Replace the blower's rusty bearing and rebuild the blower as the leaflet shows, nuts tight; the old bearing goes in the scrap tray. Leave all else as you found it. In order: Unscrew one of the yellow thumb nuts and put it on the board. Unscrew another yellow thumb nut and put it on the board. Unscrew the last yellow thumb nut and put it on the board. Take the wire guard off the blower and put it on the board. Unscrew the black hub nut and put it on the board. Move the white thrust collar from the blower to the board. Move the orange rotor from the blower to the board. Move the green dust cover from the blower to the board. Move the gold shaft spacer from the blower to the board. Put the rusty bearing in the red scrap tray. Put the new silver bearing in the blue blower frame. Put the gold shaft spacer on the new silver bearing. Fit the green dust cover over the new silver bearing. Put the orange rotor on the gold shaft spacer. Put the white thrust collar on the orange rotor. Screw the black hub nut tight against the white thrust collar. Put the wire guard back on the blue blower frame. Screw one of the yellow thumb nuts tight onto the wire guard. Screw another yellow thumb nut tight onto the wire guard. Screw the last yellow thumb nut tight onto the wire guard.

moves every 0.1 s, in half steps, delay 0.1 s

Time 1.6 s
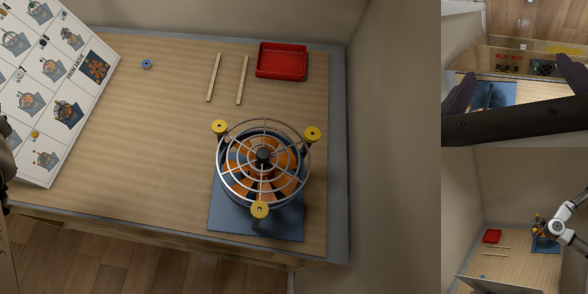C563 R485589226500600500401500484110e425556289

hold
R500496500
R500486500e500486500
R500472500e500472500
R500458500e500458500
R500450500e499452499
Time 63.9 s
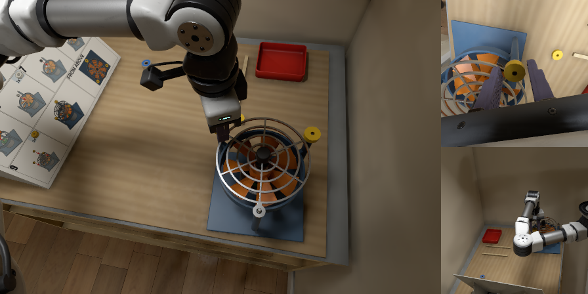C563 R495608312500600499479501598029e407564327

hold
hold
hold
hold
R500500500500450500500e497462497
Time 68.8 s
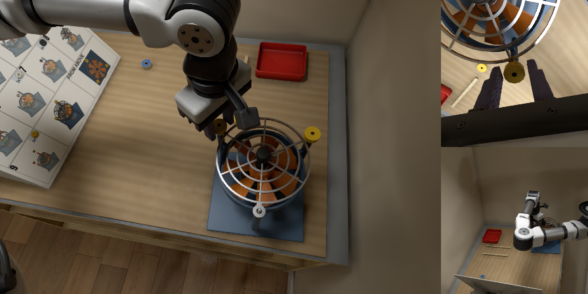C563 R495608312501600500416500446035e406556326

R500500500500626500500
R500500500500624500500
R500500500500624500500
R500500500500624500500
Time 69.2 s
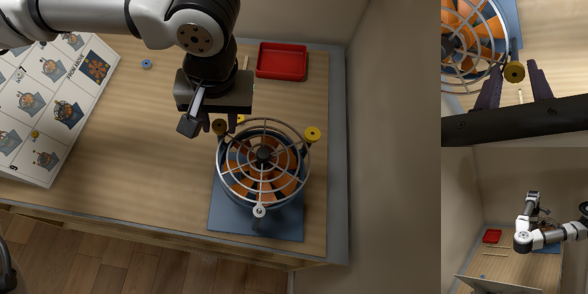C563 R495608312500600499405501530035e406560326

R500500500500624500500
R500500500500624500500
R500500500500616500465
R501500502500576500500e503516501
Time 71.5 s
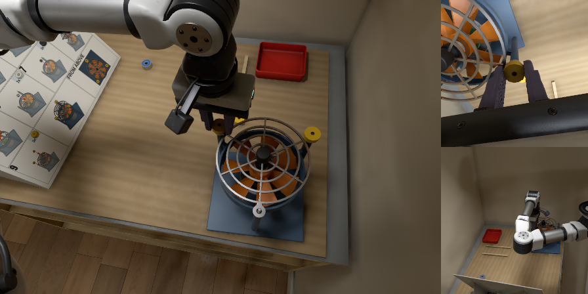C563 R495608312501600500400501506026e406558326

R499500496500380500500
R499500496498380501500
R499500496498380501500e501482497
R499500496498378501500
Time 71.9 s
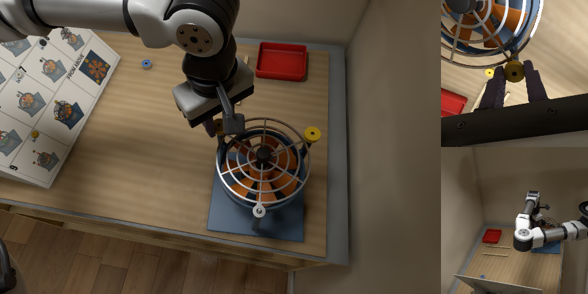C563 R495608312501600500437501423026e406554326

R499500496498378501500
R499500496500378500500
R499500496498380501500e499478496
R499500496498380501500
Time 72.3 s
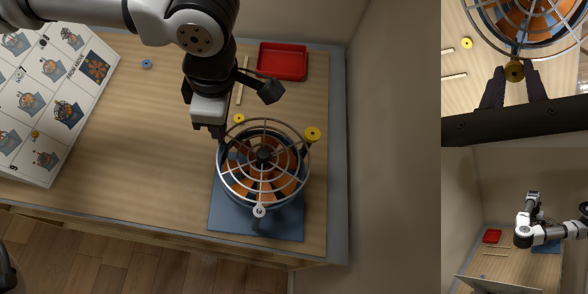C563 R495608312500600501505501400026e405549325

R499500498498380501500
R499502498498378501500
R499500498500378500500e501478496
R499500498500378500500
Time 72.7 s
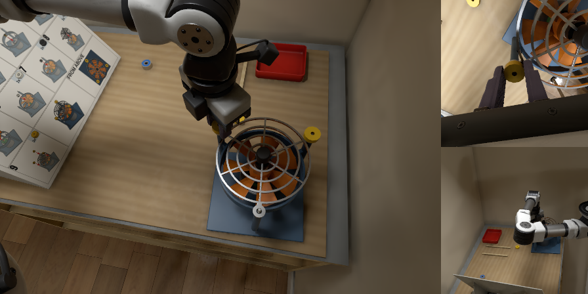C563 R495607312500600501578501437026e406543324

R499502498498380501500
R499502498500380500500
R499502498500380500500
R499502498500380500500
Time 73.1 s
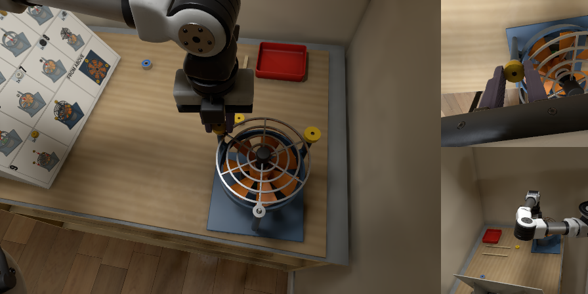C563 R495607312499600500596501526026e406537323

R499502498500380500500
R500502500500388500500
R500500500498426501500
R500498500e497498499
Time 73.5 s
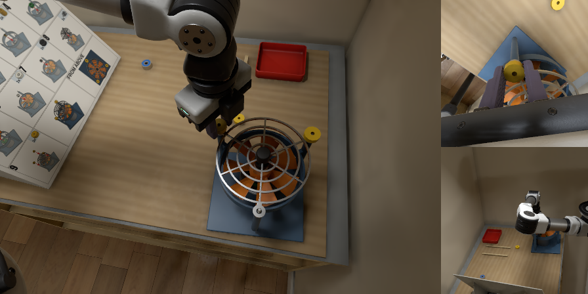C563 R495607312500600500557500582026e407530320

R500494500
R500492500
hold
hold
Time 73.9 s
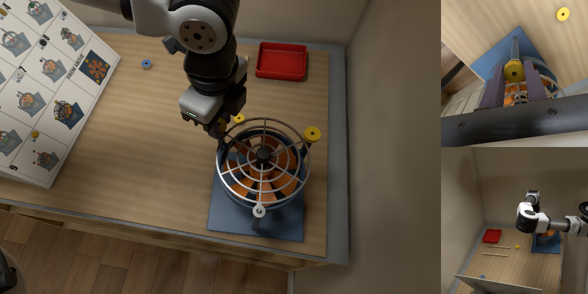C563 R495606312499600499553501585026e407531320

hold
R500480500500506500500
R501460504500514500500
R509460520502530499500
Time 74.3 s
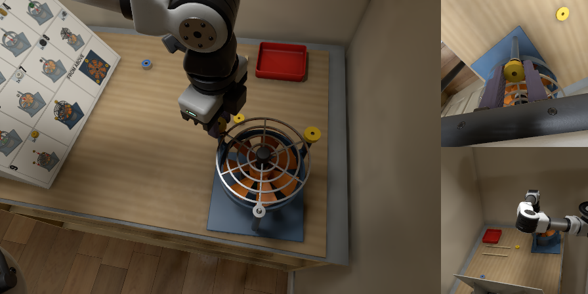C563 R495604312499600499555501583026e406529320

R518478540500546500500
R530502566500568500500
R537524585500584500500
R539538590500594500500
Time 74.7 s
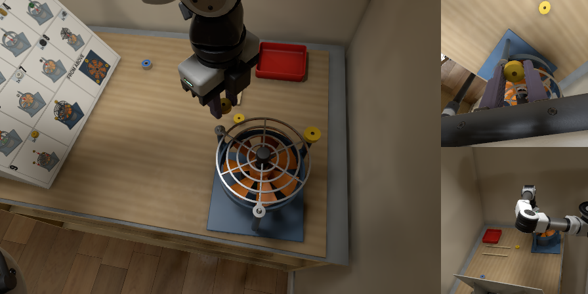C563 R499601321499600499582501557026e411535323

R539546592501596497500
R538552588501598497500
R537558587502598499500
R536562581502598499500
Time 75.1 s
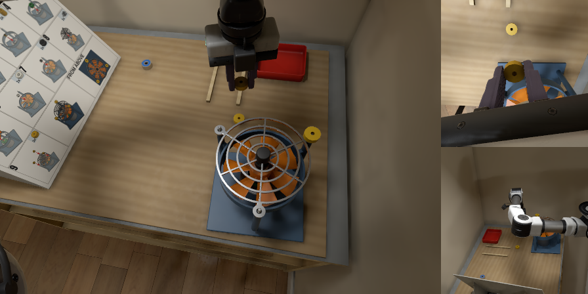C563 R507610340499600499600500493026e419547329

R534568577502598499500
R530578570501598497500
R525588563501598497500
R520596548501596497500
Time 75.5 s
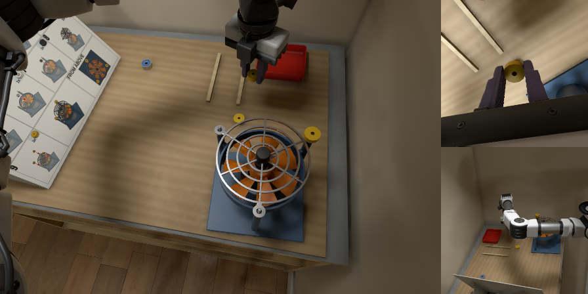C563 R514627356499600499567500426026e428558332

R515600533502594499500
R508592518502582499500
R506576511502564499500
R501552504501536497500
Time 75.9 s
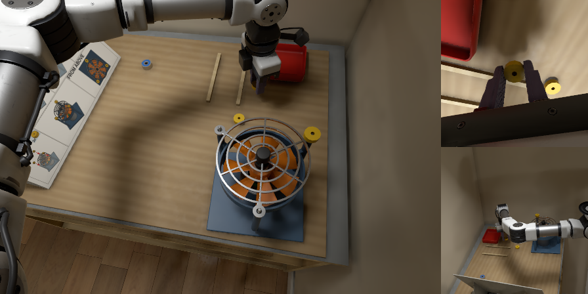C563 R517644361499600500521500402026e433568332

R500532500501514497518
R500514500
R500504500500500500500
hold
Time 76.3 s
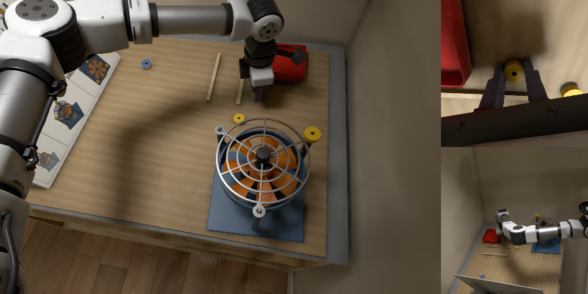C563 R517649361501600500510500401035e433570332

hold
hold
hold
hold
R500474500500514500500
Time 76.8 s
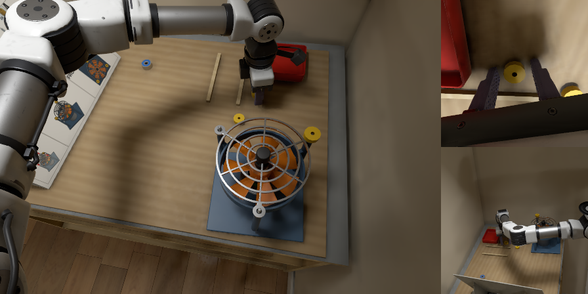C563 R517649361500600500510500400044e433570332

R501446497500532500500
R506420492500562500500
R508414480500588500500
R511410469500604500500
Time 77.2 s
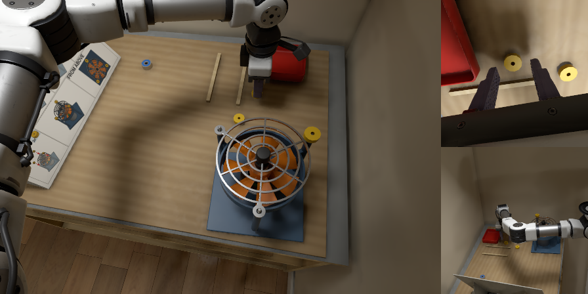C563 R518636359500600500471501404044e432562332

R511414458500606500500e493462498
R516418448500606500500e499466498
R521424438500606500500e506468498
R525432428498606501500e512468498
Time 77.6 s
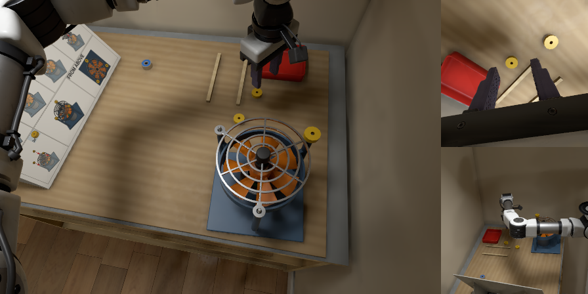C563 R521619349501600501414501449044e432555332

R525442422499606503500e516476499
R528450419500606500500
R531456416500606500500
R535460415500604500500
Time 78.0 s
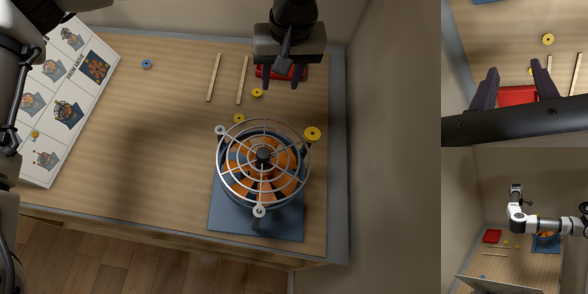C563 R526608333501600500402501522044e435551332

R535466415500604500500
R534470413498606501500
R532474413498604501500
R527484423500590500500
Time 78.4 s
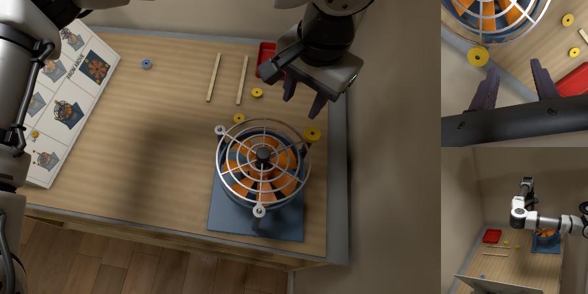C563 R534601313500600499449501586044e444549331

R520494441500570500500
R510500467500542500500
hold
hold
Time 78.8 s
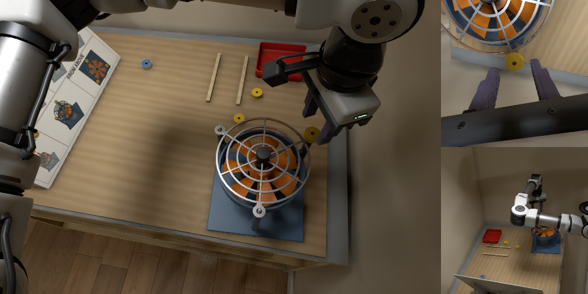C563 R535601307500600500473500596044e448549331

R500500500
hold
R500508500500508500500
R500520500500522500500
R501530497500524500500
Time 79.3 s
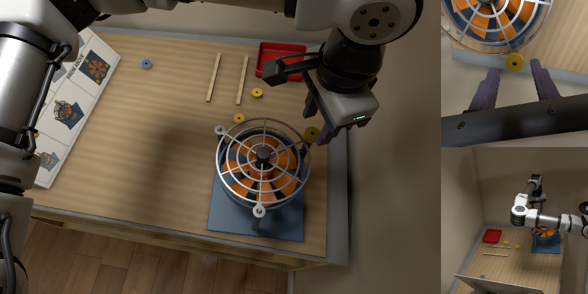C563 R535602307500600499479501598044e448551331

R501534497500516500500
R502528499
hold
hold
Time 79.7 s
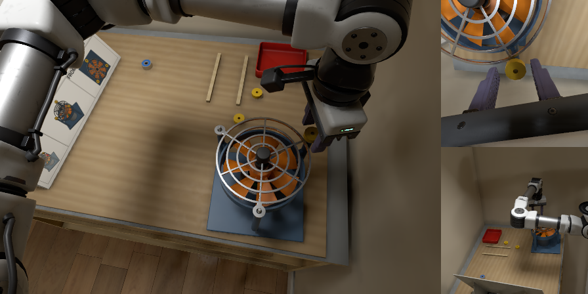C563 R536608307500600499486501599044e449553331

hold
R500500500500500500460
R500500500500500500460
R500500500500500500460
hold
R500500500500500500469
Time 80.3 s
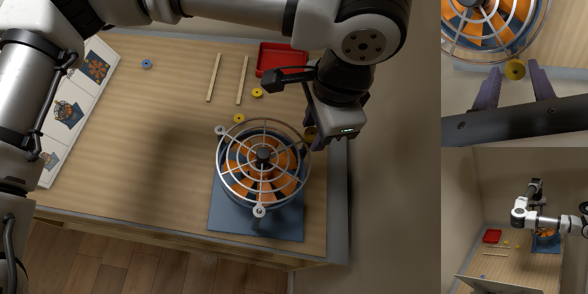C563 R536608307500600500486500599026e449553331

hold
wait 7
R499500498500452500500
R499500498500404500500
R499500496500376500500
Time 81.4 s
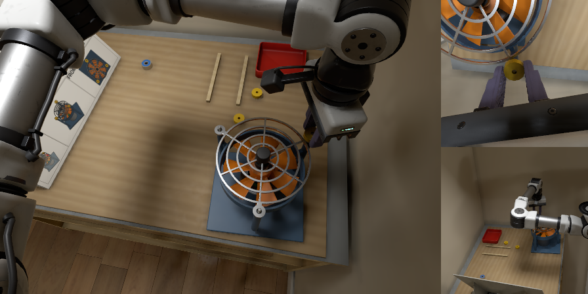C563 R536608307500600500466501594026e448552331

R499500496500374500500
R499500496498374501500e499486498
R499500496498374501500
R501500496498374501500
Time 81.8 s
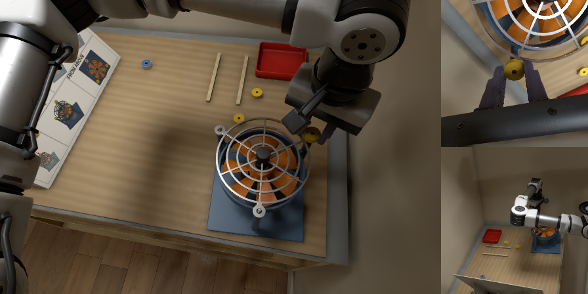C563 R535608307501600500406501535026e448549331

R501500496498374501500
R501500496498374501500
R501500496500374500500e499486498
R501500496500374500500
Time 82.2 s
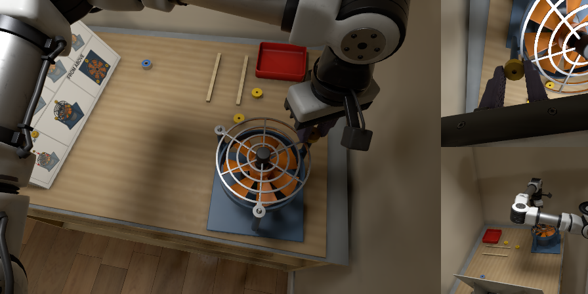C563 R535607307500600500413500451026e448545330

R501500497500374500500
R501500497500374500500
R503502497499374498500
R503502497500374500500
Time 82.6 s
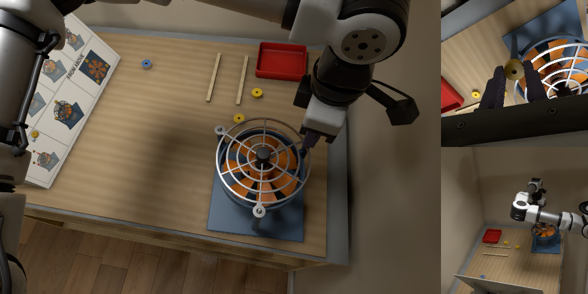C563 R535607307500600501482500402026e448540329

R503500497500374500500
R504502499500374500500
R502502499500374500500
R502502499500374500500e501492497
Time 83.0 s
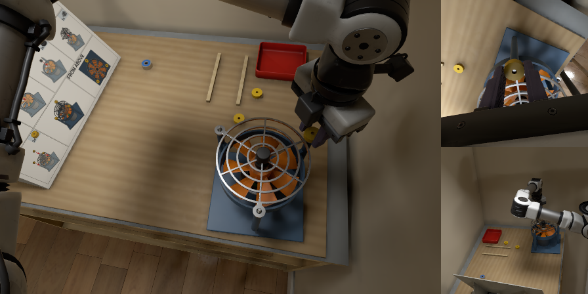C563 R535607307499600500572500430026e449535328

R502500499500374500500e500502500
R502502499500374500500
R502502499500374500500e502502499
R502502499500374500500e501506502
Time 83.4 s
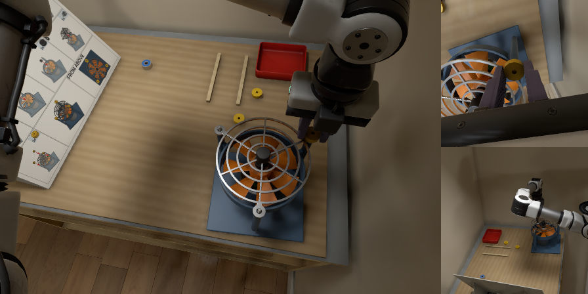C563 R535607307500600500600500500026e449534327

R502502499500382500515
R500502500500424500509
R500502500500468500500
hold
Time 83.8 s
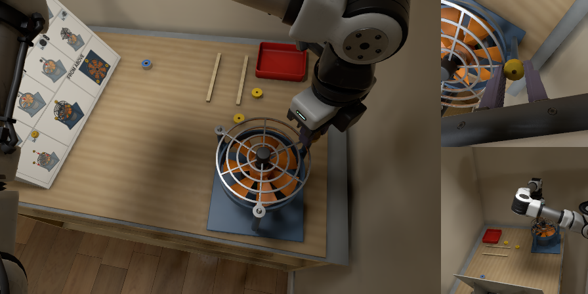C563 R536607307500600499579500562026e449533327

hold
hold
R500500500500508500500
R500500500500550500500
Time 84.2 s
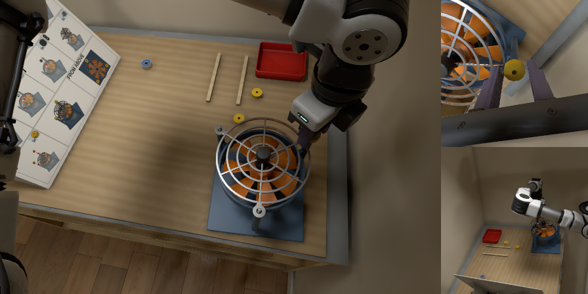C563 R535608307500600499578500562035e449533327

R500500500500594500500
R500500500500620500500
R500500500500624500500
R500500500500624500500
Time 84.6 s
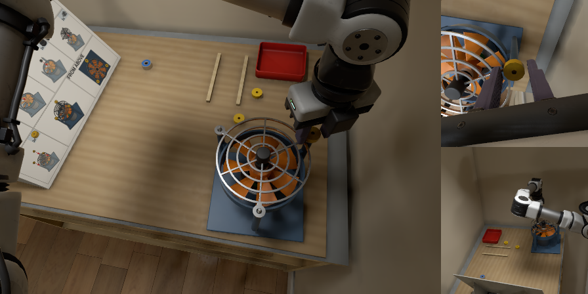C563 R535608306500600500600501503035e448538329

R500500500500624500500
R498500501502626499500
R500500500499626498500e498530507
R500500500500624500500
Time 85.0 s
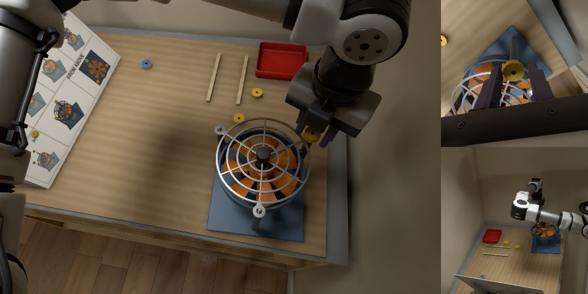C563 R535608307500600500566501425035e448543330

R500500500500624500500
R499500498500626500500
R500500500500624500500
R500500500500624500500
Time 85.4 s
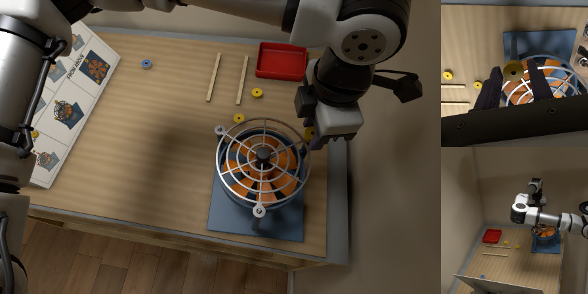C563 R535608306500600500485500401035e448548331

R500500500500624500500
R500500500500626500500
R500500500500626500500
R500500500500624500500e503526503
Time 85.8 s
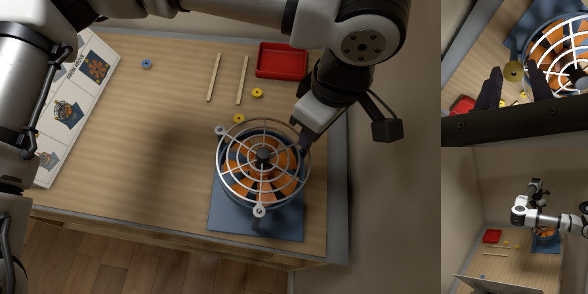C563 R535607307500600500414501448035e448551331

R500502500500624500500
R500502500500624500500
R499500498500626500500
R500498500500626500500
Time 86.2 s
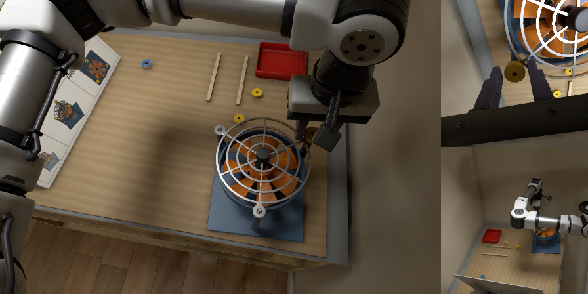C563 R535608306501600500405501532035e449555332

R500500500500624500500
R501500502500624500500
R498500501500616500465
R498500501500576500500
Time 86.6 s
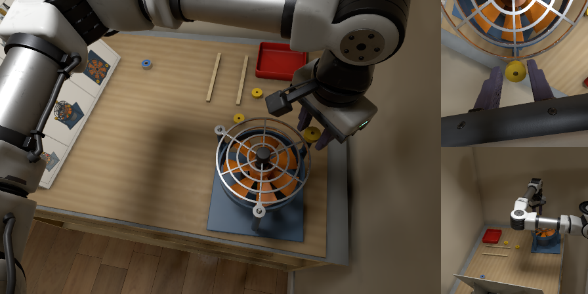C563 R535607307500600499464501593035e449557332

R500500500500532500500
hold
hold
hold
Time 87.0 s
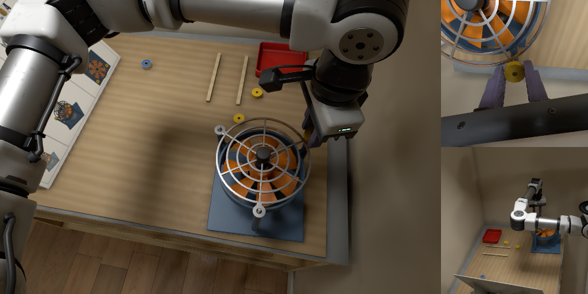C563 R535608307500600499486501599026e448557332

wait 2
R502500499500452500500
R502500499500402500500e502500499
R502500499500376500500
R502500499500374500500
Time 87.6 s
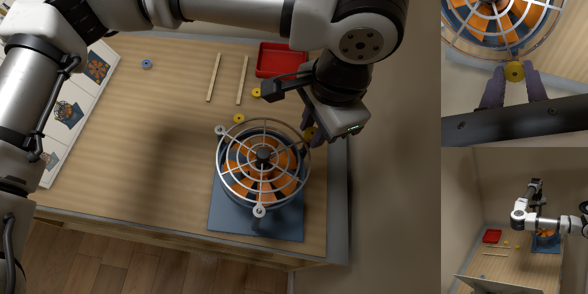C563 R535608307500600499438501579026e448557332

R502500499500374500500
R503500501500372500500
R501500502501374502500
R501500502501374502500
